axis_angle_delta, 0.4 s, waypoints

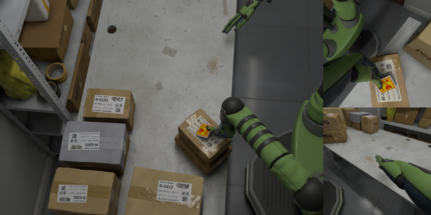R 400 -576 97, -26 33 -91, 94 29 -17, 31, tips 62 122 84, 27 162 112, 4 173 119. L 564 10 230, 61 -22 -76, 72 -26 64, 0, tips 15 -36 146, 23 -49 144, 6 -50 143. Camera 604 570 1736, 10 -39 -92, -99 -12 -6

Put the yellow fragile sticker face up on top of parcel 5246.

right position: 0.0 0.0 0.0; gripper: 3.1; thumb: 0.0 0.0 0.0; index: 0.0 0.0 0.0; middle: 0.0 0.0 0.0
left position: -0.1 0.0 0.8; gripper: 0.5; thumb: 0.0 0.3 0.1; index: 0.0 -0.4 0.0; middle: 0.0 -0.4 0.0
